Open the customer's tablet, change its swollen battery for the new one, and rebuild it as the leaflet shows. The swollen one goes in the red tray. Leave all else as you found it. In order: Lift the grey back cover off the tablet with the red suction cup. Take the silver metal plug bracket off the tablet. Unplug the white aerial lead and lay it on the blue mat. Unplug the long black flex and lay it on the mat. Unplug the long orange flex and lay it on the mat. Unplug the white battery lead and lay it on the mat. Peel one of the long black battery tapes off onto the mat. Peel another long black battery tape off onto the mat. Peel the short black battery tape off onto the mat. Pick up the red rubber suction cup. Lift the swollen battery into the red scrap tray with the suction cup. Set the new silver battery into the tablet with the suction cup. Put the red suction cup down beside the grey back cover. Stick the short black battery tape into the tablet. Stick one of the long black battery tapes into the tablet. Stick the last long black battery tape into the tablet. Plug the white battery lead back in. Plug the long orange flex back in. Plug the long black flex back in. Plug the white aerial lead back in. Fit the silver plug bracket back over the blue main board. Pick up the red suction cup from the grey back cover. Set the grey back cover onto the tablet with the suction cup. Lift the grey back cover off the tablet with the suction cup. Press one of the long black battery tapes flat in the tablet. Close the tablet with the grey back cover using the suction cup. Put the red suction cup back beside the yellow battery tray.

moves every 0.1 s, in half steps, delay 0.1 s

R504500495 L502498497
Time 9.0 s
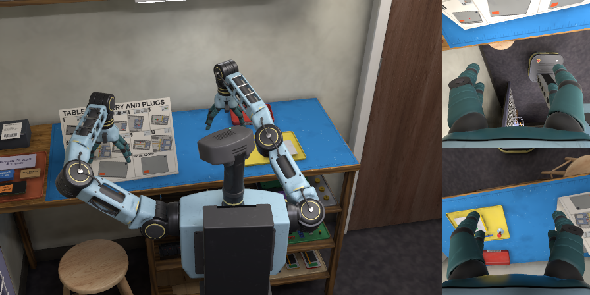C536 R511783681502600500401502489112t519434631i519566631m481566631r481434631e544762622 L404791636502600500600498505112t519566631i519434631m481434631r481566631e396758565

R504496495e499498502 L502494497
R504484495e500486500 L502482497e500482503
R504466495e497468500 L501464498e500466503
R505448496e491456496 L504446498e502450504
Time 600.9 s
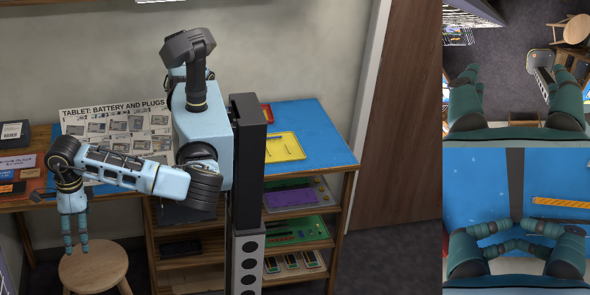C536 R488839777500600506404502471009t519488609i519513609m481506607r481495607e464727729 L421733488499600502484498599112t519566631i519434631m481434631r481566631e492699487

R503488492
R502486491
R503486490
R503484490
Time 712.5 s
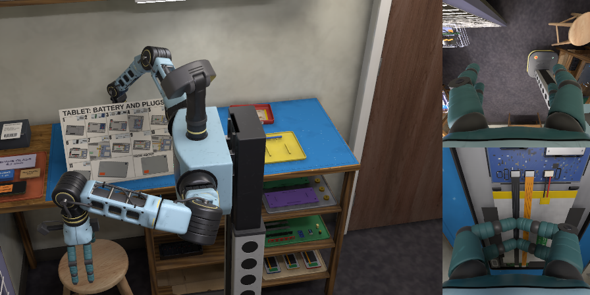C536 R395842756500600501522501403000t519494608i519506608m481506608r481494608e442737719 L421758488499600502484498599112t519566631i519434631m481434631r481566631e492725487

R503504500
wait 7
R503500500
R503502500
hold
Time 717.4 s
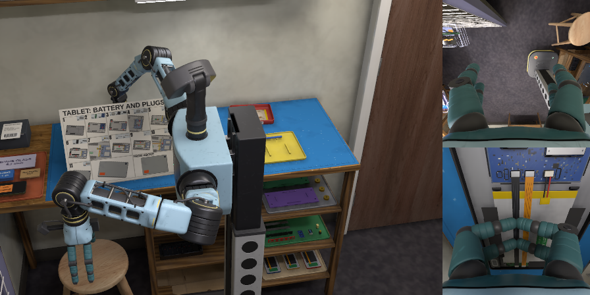C536 R396842756499600501522501403000t519494608i519506608m481506608r481494608e443737719 L421758488499600502484498599112t519566631i519434631m481434631r481566631e492725487

R503504500
hold
hold
hold
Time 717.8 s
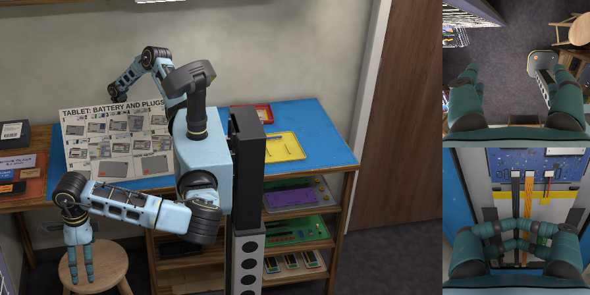C536 R396842756499600501522501403000t519494608i519506608m481506608r481494608e443737719 L421758488499600502484498599112t519566631i519434631m481434631r481566631e492724487

hold
R503502500i500496497m500496497r500504497
Rt500500499i500499499m500499499r500501499
Rt500497500i500502500m500502500r500497500
Rt500496501i500504501m500504501r500496501
Rr500496501
Ri500505501
Ri500504501m500503501r500498501
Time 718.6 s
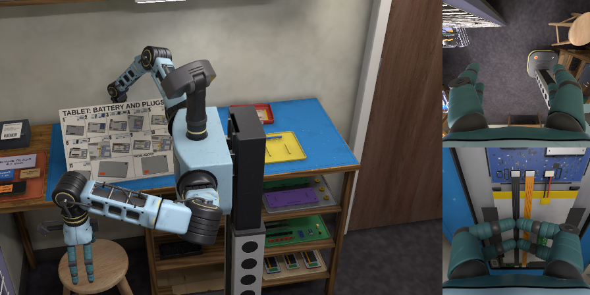C536 R396842756499600501522501403001t519491608i519508608m481509608r481491608e443737719 L421758488499600502484498599112t519566631i519434631m481434631r481566631e492725487

Rt500498501r500498501
R503502500i500502502m500503502
Rt500498502r500498502
hold
R503502500
Rt500499501
hold
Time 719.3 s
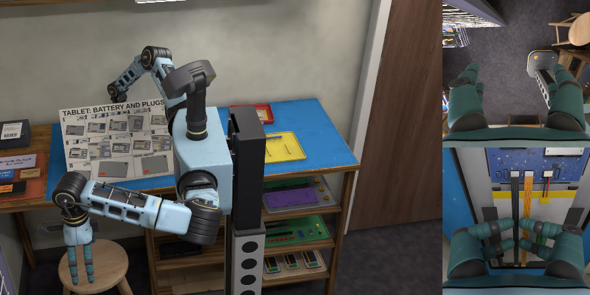C536 R396842756500600501522501403005t519490610i519511609m481511609r481489609e443737719 L421758488499600502484498599112t519566631i519434631m481434631r481566631e492725487

Rm500501501r500499501
Ri500501501
R502500501t500500501
R503498500
Ri500500501
R503496500i500500501r500500501
R503494500m500500501
R503492500m500499500r500501500
R501490498t500500499i500499499r500501499
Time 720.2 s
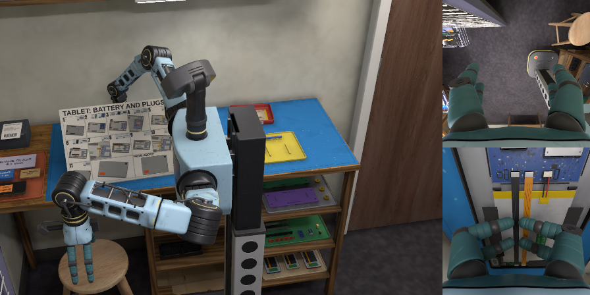C536 R396841756499600501522501403005t519490610i519511610m481511610r481489610e443736719 L421758488499600502484498599112t519566631i519434631m481434631r481566631e492725487

Rm500499499
hold
hold
hold
R515486507
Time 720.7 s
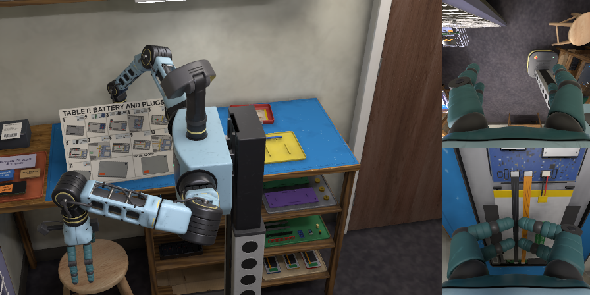C536 R396841756500600501522501403004t519490609i519510609m481510609r481490609e443736719 L421758488499600502484498599112t519566631i519434631m481434631r481566631e492725487

R530474513
R550470521
R566476526
R578484530
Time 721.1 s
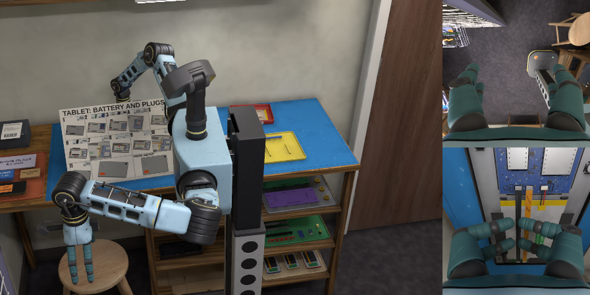C536 R404836759499600501522501403004t519490609i519510609m481510609r481490609e447732719 L421758488500600502484498599112t519566631i519434631m481434631r481566631e492725487

R586492533
R589496535
R592498535
R592498535
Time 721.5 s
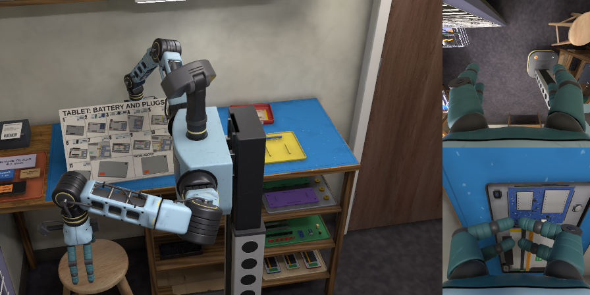C536 R418836765499600501522501403004t519490609i519510609m481510609r481490609e454729720 L421758488500600502484498599112t519566631i519434631m481434631r481566631e492725487

R593498534
R593498534
R594498535
R594498535
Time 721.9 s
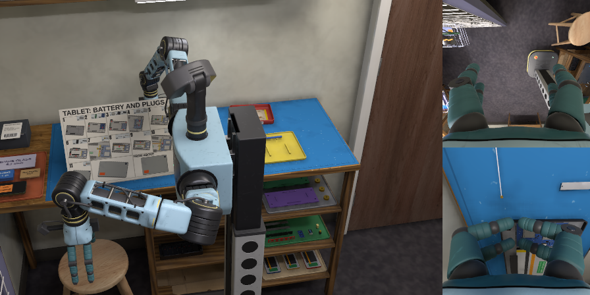C536 R431836770499600501522501403004t519490609i519510609m481510609r481490609e461728721 L421758488500600502484498599112t519566631i519434631m481434631r481566631e492724487

R593500534
R591502532
R590504531
R584510529
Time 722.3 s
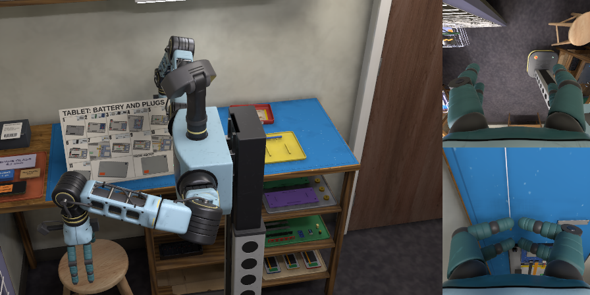C536 R446836775499600501522501403004t519490609i519510609m481510609r481490609e467728722 L421758488500600502484498599112t519566631i519434631m481434631r481566631e492724487

R578516527
R566522523
R552522517
R534516511
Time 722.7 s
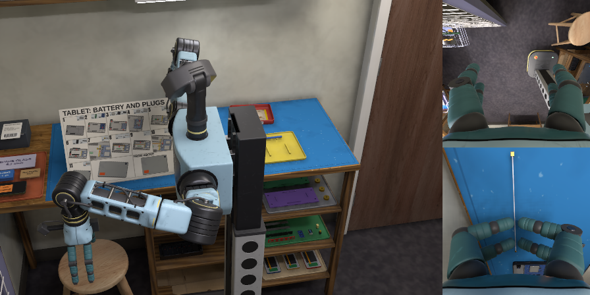C536 R457839779499600501522501403004t519490609i519510609m481510609r481490609e472732723 L421758488499600502484498599112t519566631i519434631m481434631r481566631e492724487

hold
hold
hold
hold
hold
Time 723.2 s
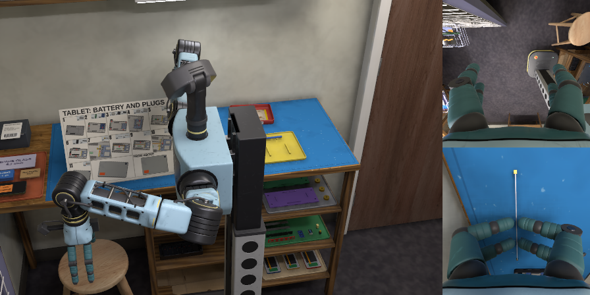C536 R459840780500600501522501403004t519490609i519510609m481510609r481490609e472733724 L421758488499600502484498599112t519566631i519434631m481434631r481566631e492724487

hold
R500498500
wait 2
R501504498502498501500
R501506498
R502510497
R503508500
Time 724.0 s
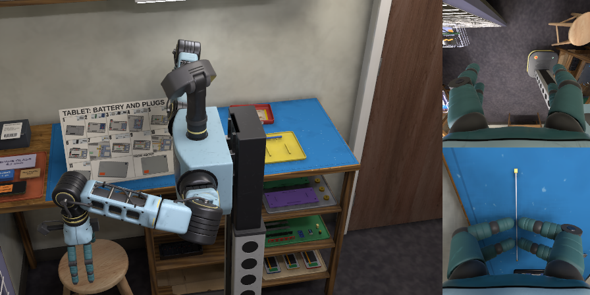C536 R459841780499600502523502403004t519490609i519510609m481510609r481490609e472733724 L421758488499600502484498599112t519566631i519434631m481434631r481566631e492724487

R503506500
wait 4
R501500498
R501502498
R501504498
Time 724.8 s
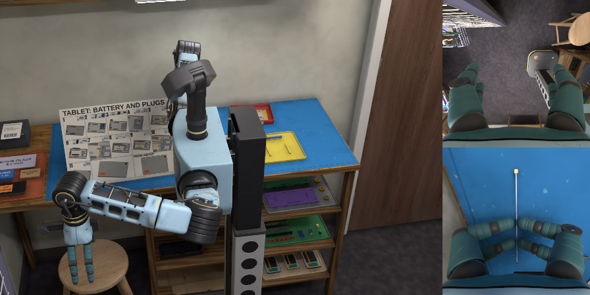C536 R459842780499600502523502403004t519490609i519510609m481510609r481490609e472734724 L421758488499600502484498599112t519566631i519434631m481434631r481566631e492724487

R501504498
R501504498
R503504500
R503504500
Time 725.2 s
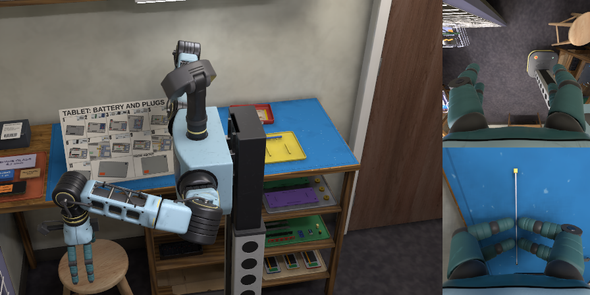C536 R459843780499600502523502403004t519490609i519510609m481510609r481490609e472734724 L421758488499600502484498599112t519566631i519434631m481434631r481566631e492724487

R503504500
R501504498
R501504498
hold
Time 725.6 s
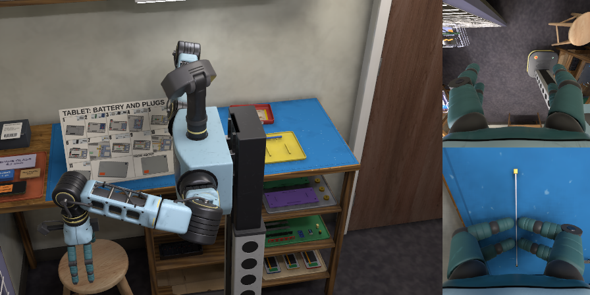C536 R459844780499600502523502403004t519490609i519510609m481510609r481490609e472735725 L421758488499600502484498599112t519566631i519434631m481434631r481566631e492724487

R501498498
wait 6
R501500498
R501502498
hold
R503504500
hold
hold
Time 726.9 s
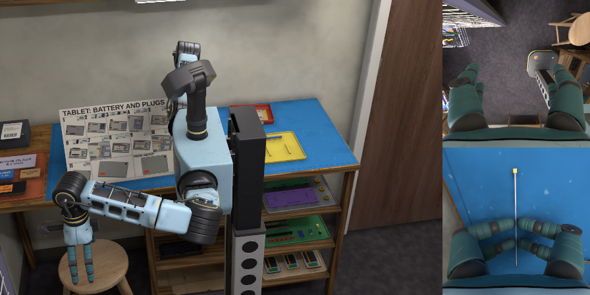C536 R459844780499600502523502403004t519490609i519510609m481510609r481490609e472735725 L421758488499600502484498599112t519566631i519434631m481434631r481566631e492724487

R500502500
hold
Rt500500501
hold
Rr500499501
hold
Rt500505500i500495500m500495500r500505500
hold
Rt500505500i500495500m500495500r500505500
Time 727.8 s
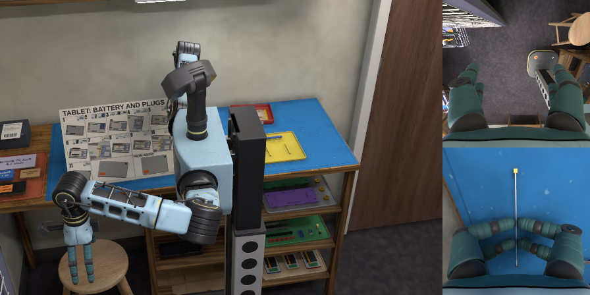C536 R459844780499600502523502403000t519494609i519507609m481507609r481493609e472735725 L421758488499600502484498599112t519566631i519434631m481434631r481566631e492724487

Rt500502498i500496497m500496497r500504497
hold
R503504500i500498498m500498498r500502498
hold
Rt500501500i500498499m500498499r500502499
hold
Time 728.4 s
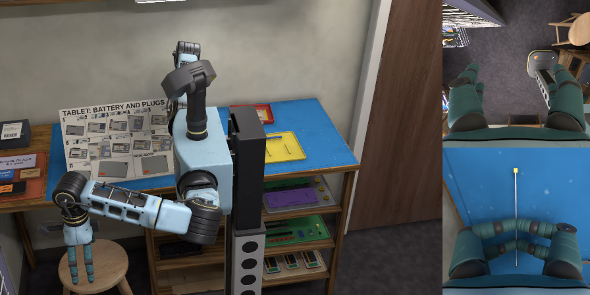C536 R459844780499600502523502403000t519495607i519504607m481505607r481495607e472735725 L421758487499600502484498599112t519566631i519434631m481434631r481566631e492724487

hold
R502498501
R502496501
R500494500
R501492498i500498499
R501490498
